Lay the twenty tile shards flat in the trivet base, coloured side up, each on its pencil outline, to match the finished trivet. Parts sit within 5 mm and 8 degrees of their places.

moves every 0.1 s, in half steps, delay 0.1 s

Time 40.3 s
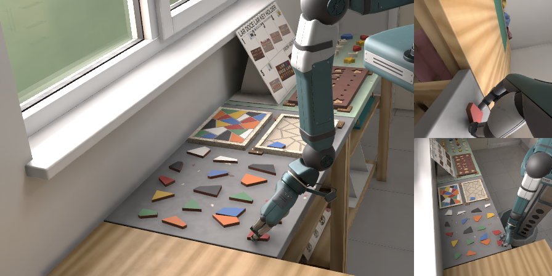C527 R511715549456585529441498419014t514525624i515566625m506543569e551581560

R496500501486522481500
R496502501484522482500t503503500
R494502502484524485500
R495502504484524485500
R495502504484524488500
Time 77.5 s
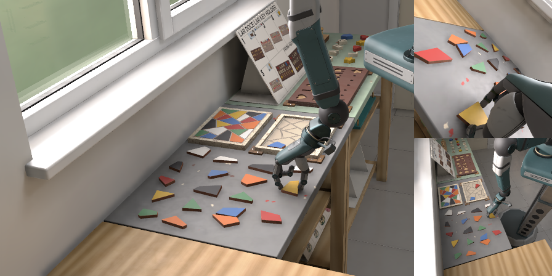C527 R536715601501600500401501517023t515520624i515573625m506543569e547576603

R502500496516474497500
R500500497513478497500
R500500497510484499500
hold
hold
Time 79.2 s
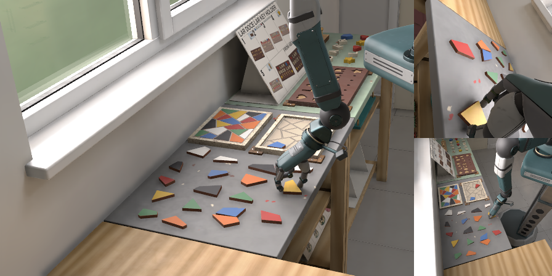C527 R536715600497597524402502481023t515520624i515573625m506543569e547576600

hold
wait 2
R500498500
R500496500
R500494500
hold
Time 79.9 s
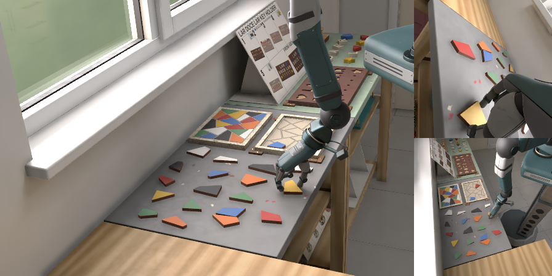C527 R536714600497597524402502480022t514521624i516572625m506543569e547576599

Rt501503500i500497500
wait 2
Ri500498500
Rt501500500i500500499m500500501
Rt500497500i499503500m500500502
Rt500494500i499506500
Rm500500502
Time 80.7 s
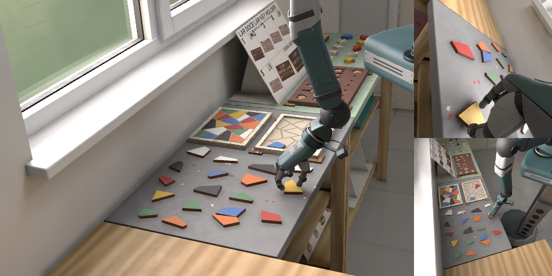C527 R536714600497597524402502480020t515522624i515572625m506543570e547575599

Rm500500502
Rm500500503
hold
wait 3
R500500503496506501500
R499500508492514499500
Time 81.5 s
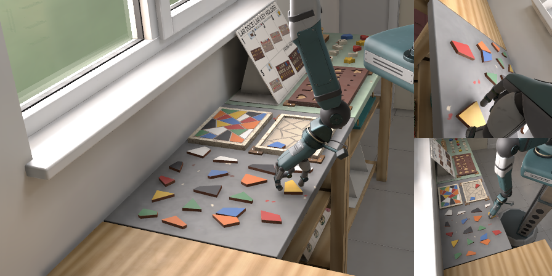C527 R536714600497597524402502480027t515517624i515576625m506543574e547575599

R501500510489518499500
R501498507489516499500
R501500504494510500500
R500504503
R501506502
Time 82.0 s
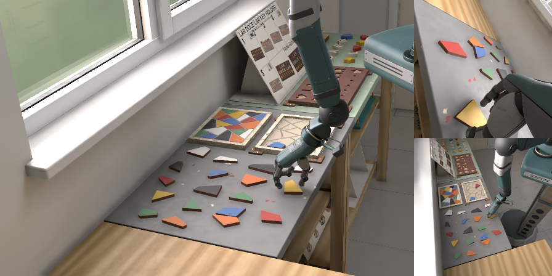C527 R536714602500599517400501493027t515517624i515576625m506543574e547575602

R500504500
R500502500
R500502500
R500504500
hold
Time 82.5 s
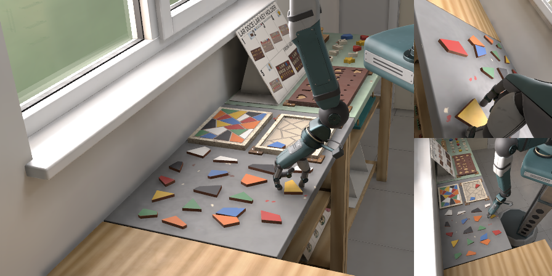C527 R536715602500599517400501493027t515517624i515576625m506543574e547576602

R500500500
Ri501501500
hold
R503500500
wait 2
Rt501505500i500496500
hold
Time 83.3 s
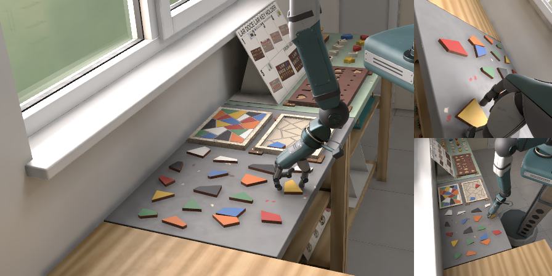C527 R536715602500599517400501493028t515517624i515577625m506543574e547576602

Ri499496500
Rt500504500i500496500
Ri500495500
Rt499503500
Rt499500500i500499500
Rt500502499i500497499m500500498
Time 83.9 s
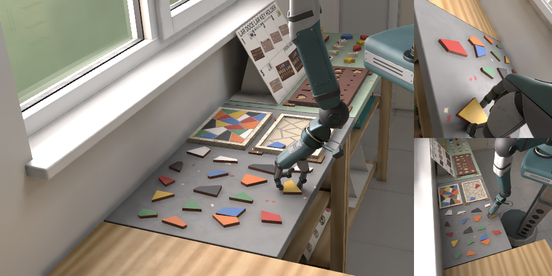C527 R536715602500599517400501493020t515523624i515572626m506543574e547576602

Rt501504499i501496499m500500497
hold
Ri500497500m500500497
hold
hold
hold
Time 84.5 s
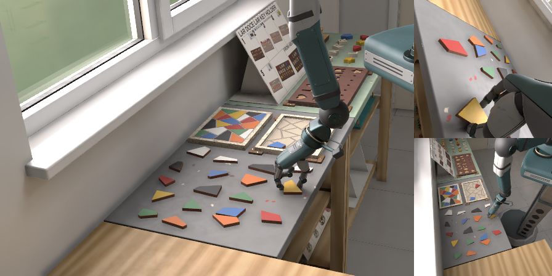C527 R536715602500599517400501493020t515523624i515572625m506543570e547576602

R500500500497504500500
R498500501494508500500
R500500503494510500500
R500500503494508500500
hold
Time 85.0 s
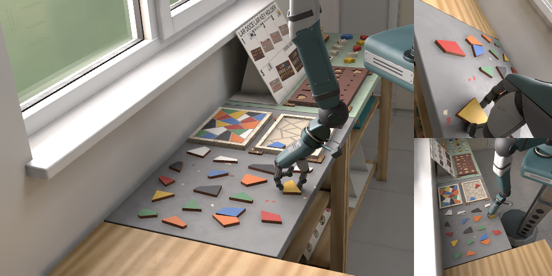C527 R536715602501599513400501497020t516523624i515572625m506543570e547576602

R500498500499502498500
R500494500
R500492500
R500488500
R501482502
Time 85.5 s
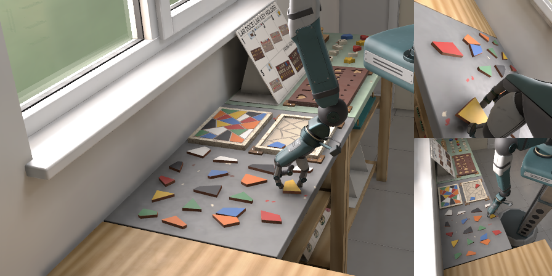C527 R536714602502599512400502500019t516523624i515572625m506543570e548574602

R501474504
R502468509500502500500
R506468522500506500500
R509474535500512500500
R511480546500514500500
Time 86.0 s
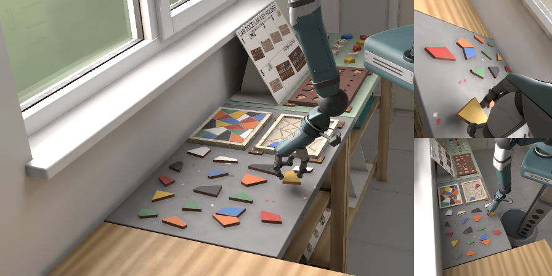C527 R537707604502599512400502502019t516523624i515572625m506543570e549567604

R513486555500516500500
R514490562500520500500
R516492571500522500500
R518494579500522500500
R520496584502524499500
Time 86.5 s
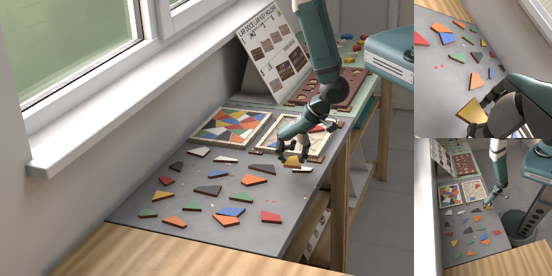C527 R540703619504599511402502519019t516523624i515572625m506543570e553563617

R521496588500524500500
R520496591501524502500
R522498592501524502500
R522498592500524500500
R522498592502522499500
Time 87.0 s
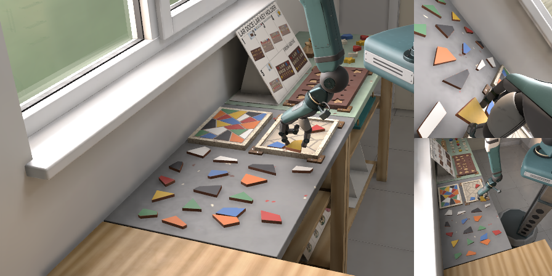C527 R545703642506599510409501541019t516523624i515572625m506543570e562562634

R522498592502522499500t500503500i501496499
R522500592500522500500
R522500589500520500500
R522500587502518499500
R522500584503518500500
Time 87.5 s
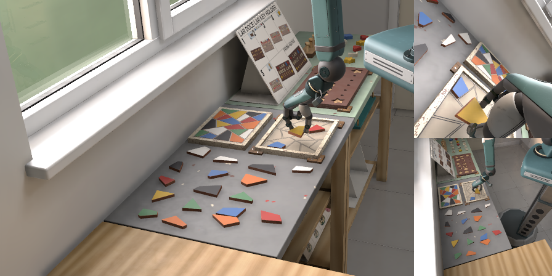C527 R551703666508599508419502559020t515522624i515571625m506543570e573561647

R521502579501516502500
R519504574500514500500
R518504567500512500500
R517504562500510500500
R516506555500510500500
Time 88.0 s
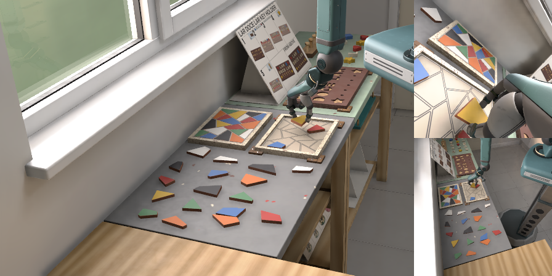C527 R555703687509599507428502570020t515522624i515571625m506543570e582563656

R512510548501508502500
R509514537503506500500
R507518526
R505520515500502500500
R502518506
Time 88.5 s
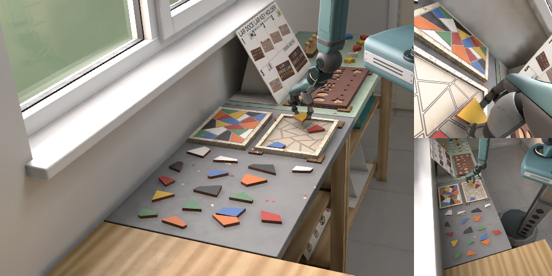C527 R558707698510599507433501574020t515522624i515571625m506543570e586568660

R501510502
hold
hold
R500500500
R500504500498502501500
R500508503497502500500
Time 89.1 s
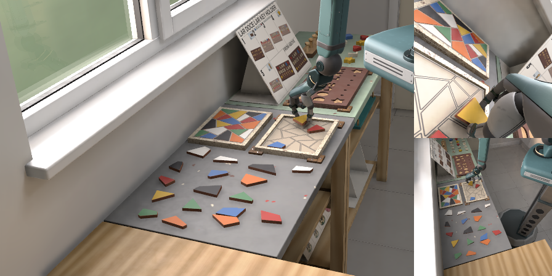C527 R558709699510599507434501575020t515522624i515571625m506543570e586570660

R500508503
R500508500
R500508500
R500506500
R500504500
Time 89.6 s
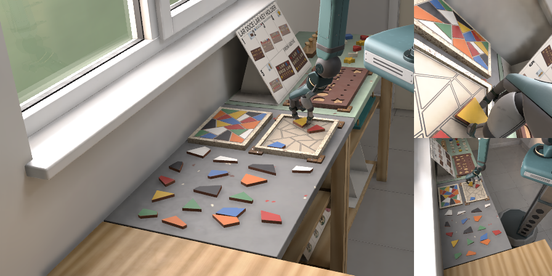C527 R558712699510599506434502575020t515522624i515571625m506543570e586573661

R502504499
hold
R500502500
R499504498
R500500500
